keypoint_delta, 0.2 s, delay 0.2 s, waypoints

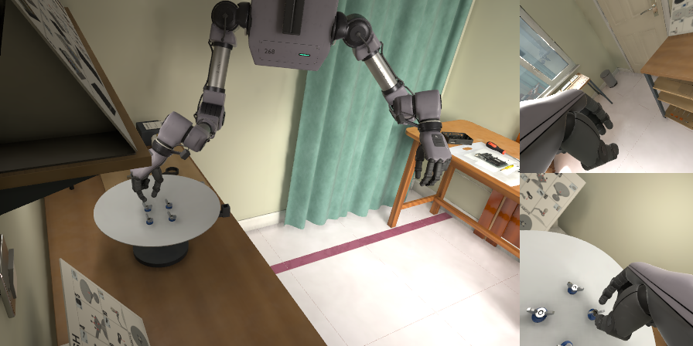R -273 669 970, 2 100 3, -82 4 -57, 7, tips 15 31 124, 22 62 126, 5 44 74, -11 40 66, -27 38 60. L 529 550 988, 0 100 0, -15 0 99, 23, tips 15 -28 124, 22 -66 125, 5 -65 125, -11 -40 66, -27 -38 60. Base. Camera 857, 4 50 86, 100 -9 0

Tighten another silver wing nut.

R521491499478498522514500490t500501500i501500499m500500500r500500500l500500499 L500500500499499505501499496t500500500i500500500m500500500r500500500l500500500 B500499500
